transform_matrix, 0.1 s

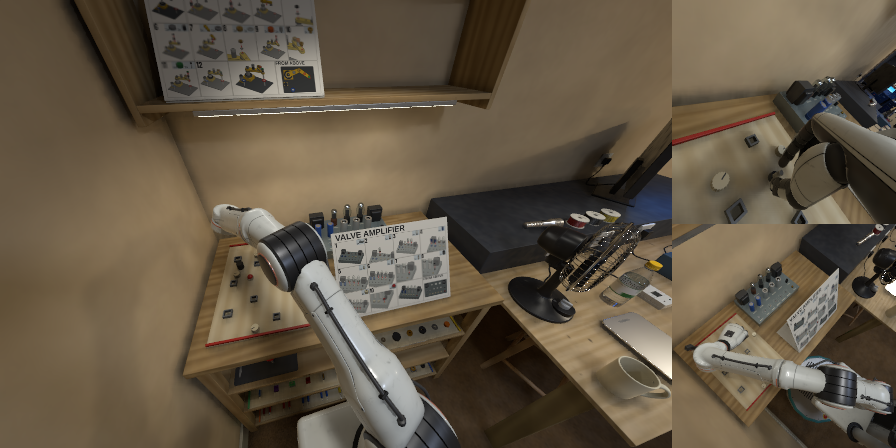R 740 198 870, 0 0 -100, 41 -91 0, 8, tips 21 45 177, 22 87 178, 9 62 105, -14 57 94, -30 56 84. Base. Camera 26 134 1545, 77 -21 -61, -27 -96 0
matrix: 0.913 0.407 -0.003 0.740 0.407 -0.913 0.001 0.198 -0.002 -0.002 -1.000 0.870; gripper: 0.008; thumb: 0.021 0.045 0.177; index: 0.022 0.087 0.178; middle: 0.009 0.062 0.105; ring: -0.014 0.057 0.094; little: -0.030 0.056 0.084
base: 0.000 0.000 0.000

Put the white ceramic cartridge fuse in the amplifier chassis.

matrix: 0.913 0.407 -0.003 0.739 0.407 -0.913 0.001 0.198 -0.002 -0.002 -1.000 0.870; gripper: 0.001; thumb: 0.021 0.051 0.177; index: 0.022 0.083 0.178; little: -0.029 0.056 0.084
